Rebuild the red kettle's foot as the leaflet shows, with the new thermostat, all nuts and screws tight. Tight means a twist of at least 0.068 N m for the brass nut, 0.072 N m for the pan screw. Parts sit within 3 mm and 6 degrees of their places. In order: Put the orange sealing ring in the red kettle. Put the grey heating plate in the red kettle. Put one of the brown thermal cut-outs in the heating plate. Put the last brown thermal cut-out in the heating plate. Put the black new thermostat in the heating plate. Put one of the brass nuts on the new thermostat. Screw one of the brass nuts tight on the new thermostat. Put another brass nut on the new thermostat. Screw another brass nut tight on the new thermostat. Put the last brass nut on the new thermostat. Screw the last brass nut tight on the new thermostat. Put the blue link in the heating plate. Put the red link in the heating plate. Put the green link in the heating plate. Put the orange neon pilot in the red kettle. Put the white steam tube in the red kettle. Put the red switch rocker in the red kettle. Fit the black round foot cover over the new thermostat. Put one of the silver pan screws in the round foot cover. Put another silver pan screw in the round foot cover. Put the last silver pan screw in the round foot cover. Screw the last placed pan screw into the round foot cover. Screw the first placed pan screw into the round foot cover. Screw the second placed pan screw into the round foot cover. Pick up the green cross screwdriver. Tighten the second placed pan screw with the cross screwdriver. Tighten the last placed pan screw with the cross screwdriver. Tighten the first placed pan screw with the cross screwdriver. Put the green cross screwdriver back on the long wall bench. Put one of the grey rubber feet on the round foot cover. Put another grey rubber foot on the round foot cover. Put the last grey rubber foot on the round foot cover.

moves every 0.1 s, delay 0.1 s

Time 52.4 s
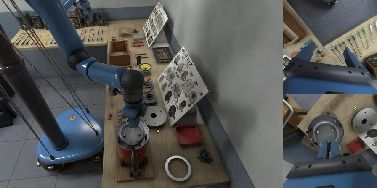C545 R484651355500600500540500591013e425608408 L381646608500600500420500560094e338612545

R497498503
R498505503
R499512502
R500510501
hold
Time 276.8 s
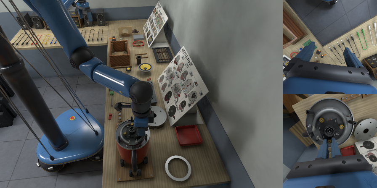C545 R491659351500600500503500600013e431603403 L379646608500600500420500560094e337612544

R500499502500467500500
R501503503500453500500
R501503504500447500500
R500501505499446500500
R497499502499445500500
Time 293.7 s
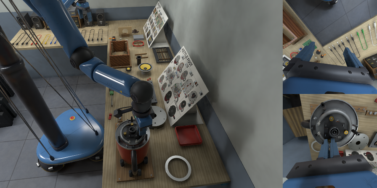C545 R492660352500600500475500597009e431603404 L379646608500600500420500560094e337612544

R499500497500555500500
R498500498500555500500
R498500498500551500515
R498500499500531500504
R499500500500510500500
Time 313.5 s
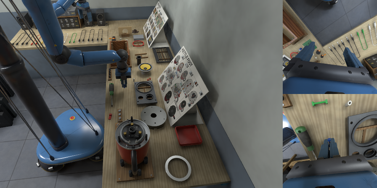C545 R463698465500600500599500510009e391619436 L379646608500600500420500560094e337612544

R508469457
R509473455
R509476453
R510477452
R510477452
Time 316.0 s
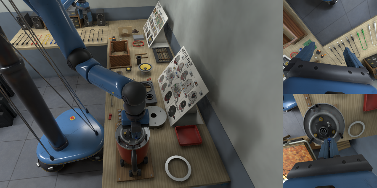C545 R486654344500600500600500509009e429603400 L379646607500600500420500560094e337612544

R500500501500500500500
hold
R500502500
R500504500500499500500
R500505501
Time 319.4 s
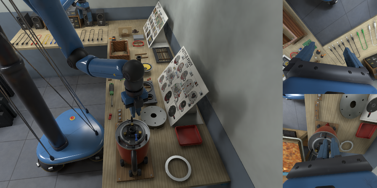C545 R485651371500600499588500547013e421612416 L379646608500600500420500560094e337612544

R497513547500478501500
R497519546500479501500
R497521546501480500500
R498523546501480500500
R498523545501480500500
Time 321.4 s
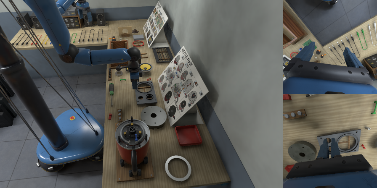C545 R481686449500600500488500599013e402619438 L379646608500600500420500560094e337612544

B507500500
B516499500
B523498500
B527497500
B529497500
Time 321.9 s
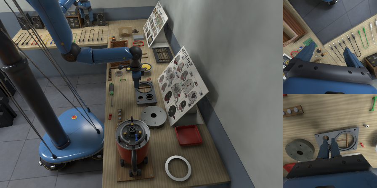C545 R485685453501600500488500599013e406619442 L383646611500600500420500560094e341612548

B529498501
B525498501
B519498500
B512499500
hold
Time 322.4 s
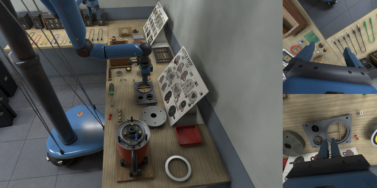C545 R497686463500600500487500599013e418619451 L395647621500600500420500560094e352612557

hold
R499499502500499500503
R503501518500491500500
R508503535500483500500
R510504543500480500500
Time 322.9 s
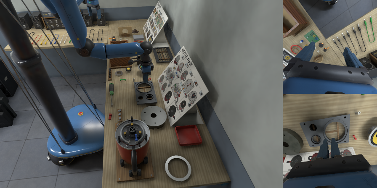C545 R498686466500600500482500598016e420619453 L395646621500600500420500560094e353612558

R509504544500480500500
R508503542500480500500
R508503539500481500500
R506510531501485500500
R504516521501490500500
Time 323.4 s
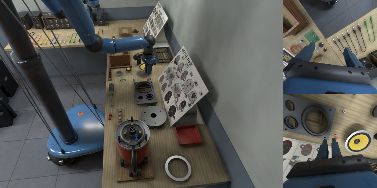C545 R503688490500600499446501584016e430616460 L396646622500600500420500560094e353612558

R502512510
R501504503
hold
hold
R502507500503500502500
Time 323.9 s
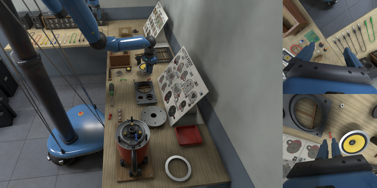C545 R504693496500600500439500579016e434615463 L396646622500600500420500560094e353612558

R504515500506501504500
R503519500505501503500
R501520501
R499520501
R499519501
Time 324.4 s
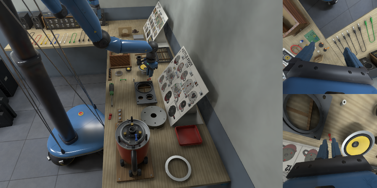C545 R505701496496600506440493579016e439613463 L396646621500600500420500560094e353612558

R499516501
R499512501
R499507500
R500502500
hold
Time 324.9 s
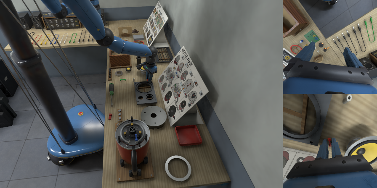C545 R505709496496600506440493579016e443611465 L395646622500600500420500560094e353612558

R500499500500500500484
hold
hold
hold
hold
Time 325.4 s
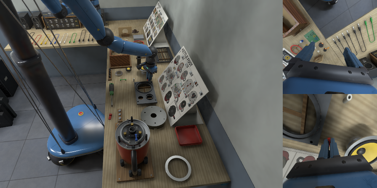C545 R505709496496600506440493579009e443611465 L395646621500600500420500560094e353612558

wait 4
R500500500
R501500500
hold
hold
hold
R500483498497500498500
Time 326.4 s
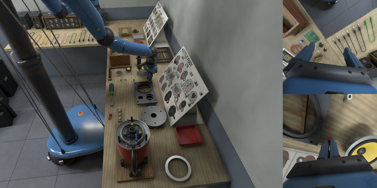C545 R505709496496600506440493579009e443611466 L395646621500600500420500560094e353612558

R500465493494502496500
R499461480495508497500
R497463468498514499500
R497468462500517501500
R497473461500517501500
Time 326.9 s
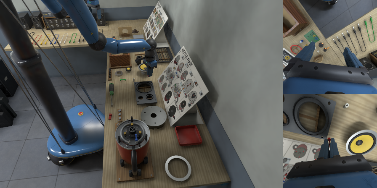C545 R505693488501600500449500586009e432616460 L395646622500600500420500560094e353612558

R498478457500519500500
R497482454500521500500
R496483452499522501500
R496483451499522501500
R497483450500522500500
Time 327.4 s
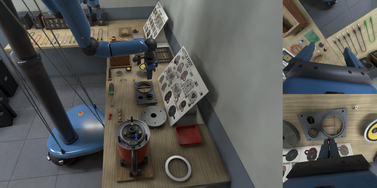C545 R503681464500600501484499599009e424618453 L396646621500600500420500560094e353612558

R497484450500522500500
R497484450499522501500
R497483450499522501500
R497483450499522500500
R497483450499522500500
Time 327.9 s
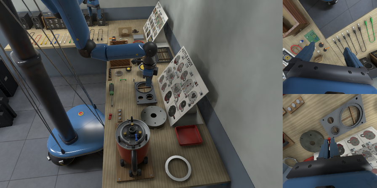C545 R501672437500600501525499597009e422618449 L395646621500600500420500560094e353612558

R497483450500522500500
R496483450500522500500
R497483450499522501500
R497484451499522501500
R497484451500522500500
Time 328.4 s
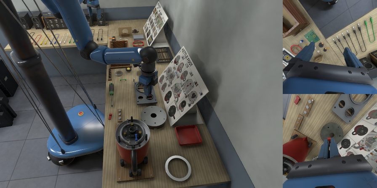C545 R499663410500600501563499578009e427617442 L395646621500600500420500560094e353612558

R497483451500522500500
R497482450499522500500
R497484450499522500500
R497487450500522500500
R497491450500522500500
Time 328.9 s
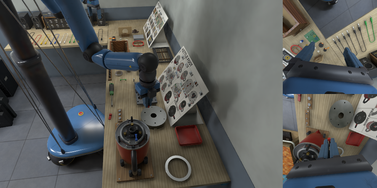C545 R498654382501600500590499545009e436613430 L395646621500600500420500560094e353612558

R496495449500523501500
R496497452499521501500
R498498471499513500500
R500499491
hold
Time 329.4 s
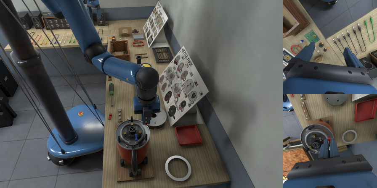C545 R496651358500600501600500508009e442605415 L396646621500600500420500560094e353612558

hold
hold
hold
B496500500
B484502500
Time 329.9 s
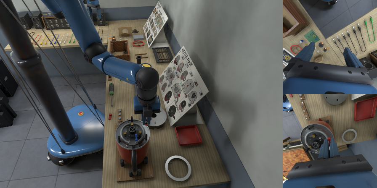C545 R496651358500600500600500508009e442605415 L395646622500600500420500560094e353612558

B469503499
B459504499
R493498495 B458504499
B467503499
B483501499
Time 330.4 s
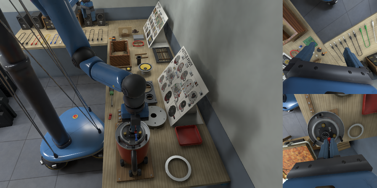C545 R483651347500600500600500508009e429605405 L383646611500600500420500560094e341612548

hold
hold
hold
hold
hold
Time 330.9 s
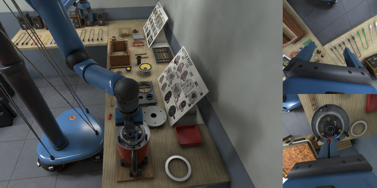C545 R481651345499600500600501508009e426605402 L382647609499600500420500560094e338612545

hold
hold
hold
hold
R505506504 B500500500
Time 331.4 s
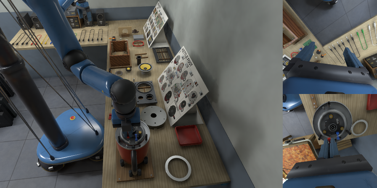C545 R478651343500600501600500508009e425605401 L379646607500600500420500560094e337612545

R504511504
R500508502
hold
hold
hold
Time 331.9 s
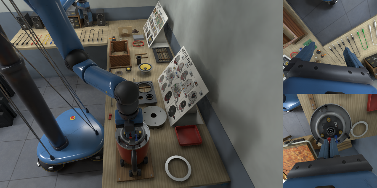C545 R480654345500600500600500508009e425605402 L380646608500600500420500560094e337612545

hold
hold
R499500499
R497501497
R497502496
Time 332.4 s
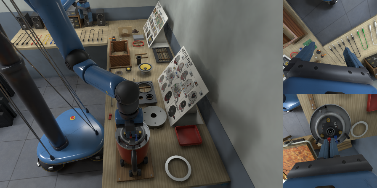C545 R480654345500600500600500508009e425605402 L380646608500600500420500560094e337612545

R498502498500499500500
R499503499
R499505500
R500505500
R500504500
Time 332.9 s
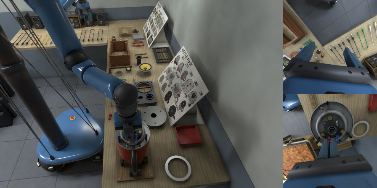C545 R479656344500600500600500509009e425605402 L380646608500600500420500560094e337612545

R500504500
R499505500
R500505500
R501505500
R501504500
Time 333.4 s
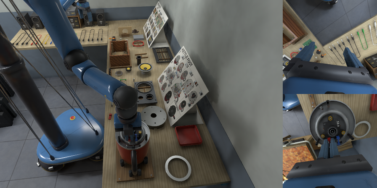C545 R479659344500600500600500509009e425606402 L380646608500600500420500560094e337612545

hold
hold
hold
hold
R501501500
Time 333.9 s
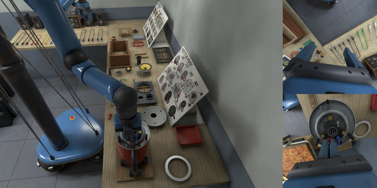C545 R479659344500600500600500509009e425606402 L380646608500600500420500560094e337612545

R501500500500500500515
R501500500500500500504
R501498500
R500489500
R500481500
R499485500
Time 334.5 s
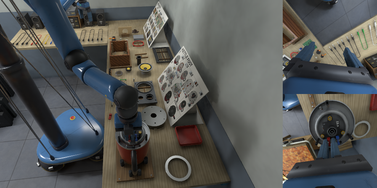C545 R479657344500600500600500509013e425606402 L380646608500600500420500560094e337612545

hold
hold
hold
R501500500
hold
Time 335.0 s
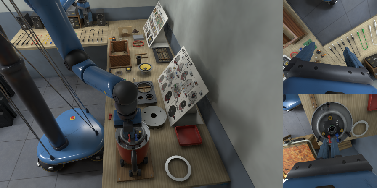C545 R479653344500600500600500509013e425605402 L380646608500600500420500560094e337612545

R498498512500497500503
R495494533500491500500
R493494548500486500500
R492497553500484500500
R492499554500484500500
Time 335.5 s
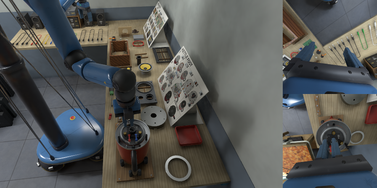C545 R477651359500600500597500524016e421610410 L380646608500600500420500560094e337612545

R492500554500484500500
R492504553501484500500
R492510552501484500500
R492514551501485501500
R492517550501485501500
